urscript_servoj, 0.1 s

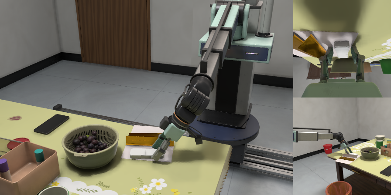R joints -2 79 168 159 -33 -71 82, 862 -85 22, 18 -51 -84, 94 33 0, 53. Torso joints 405. Camera 1691 247 637, -83 -36 -42, -39 92 -2
servoj([-0.0414, 1.3762, 0.168, 0.159, -0.5808, -1.2458, 1.4260])
rq_move(113)
set_torso([0.405])

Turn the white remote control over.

servoj([-0.0607, 1.3656, 0.166, 0.157, -0.6374, -1.2416, 1.4656])
